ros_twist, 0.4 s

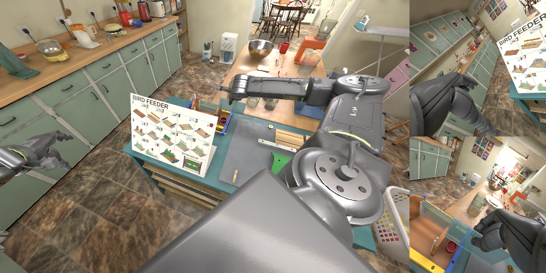R 500 -473 192, 20 5 -98, 54 -84 7, 0, tips 11 35 104, 19 45 105, 4 45 105, -9 36 47, -18 35 43. L 533 172 276, 25 -6 -97, -93 25 -26, 81, tips 13 10 103, 18 -89 104, 3 -90 105, -11 -90 102, -24 -88 86. Base. Head -35 52. Camera 115 -44 633, 50 -35 -79, -57 -82 0

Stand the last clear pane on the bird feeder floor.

right_twist: {linear: {x: 0.138, y: 0.095, z: -0.004}, angular: {x: 0.00, y: 0.00, z: 0.00}}
right_gripper: {position: 0.000}
right_thumb: {thumb_x: 0.000, thumb_y: 0.000, thumb_z: 0.000}
right_index: {index_x: 0.000, index_y: 0.000, index_z: 0.000}
right_middle: {middle_x: 0.000, middle_y: 0.000, middle_z: 0.000}
right_ring: {ring_x: 0.000, ring_y: 0.000, ring_z: 0.000}
right_little: {little_x: 0.000, little_y: 0.000, little_z: 0.000}
left_twist: {linear: {x: 0.000, y: 0.001, z: 0.000}, angular: {x: 0.00, y: 0.00, z: 0.00}}
left_gripper: {position: 0.081}
left_thumb: {thumb_x: 0.000, thumb_y: 0.000, thumb_z: 0.000}
left_index: {index_x: 0.000, index_y: 0.000, index_z: 0.000}
left_middle: {middle_x: 0.000, middle_y: 0.000, middle_z: 0.000}
left_ring: {ring_x: 0.000, ring_y: 0.000, ring_z: 0.000}
left_little: {little_x: 0.000, little_y: 0.000, little_z: 0.000}
cmd_vel: {linear: {x: 0.000, y: 0.000}, angular: {z: 0.000}}
head: {pan: 0.00, tilt: 0.00}
